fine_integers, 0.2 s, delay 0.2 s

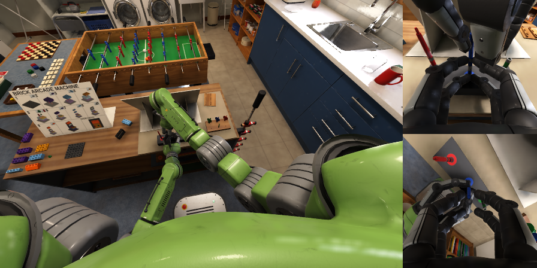R 514 86 887, 0 0 -100, 82 -57 0, 14, tips 19 -15 147, 18 15 147, -18 15 147, -18 -14 147. L 511 103 831, 94 2 -33, 2 -100 0, 4, tips 19 11 146, 18 -10 147, -18 -5 146, -18 8 146. Base. Camera 98 -10 1549, 49 -8 -87, -16 -99 0
51370,8648,88737,-27833,-14566,-23,1385,1861,-1497,14685,1842,1488,14696,-1842,1505,14670,-1842,-1436,14665,51135,10324,83058,-25524,-274,-18016,415,1872,1056,14611,1842,-959,14669,-1842,-476,14631,-1842,761,14626,0,0,0

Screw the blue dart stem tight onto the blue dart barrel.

51369,8657,88724,-27836,-14558,-22,0,1861,-771,14687,1842,542,14709,-1842,723,14678,-1842,-656,14674,51136,10337,83051,-25528,-275,-18011,0,1870,666,14442,1842,-413,14483,-1842,112,14381,-1842,206,14404,0,13,-4
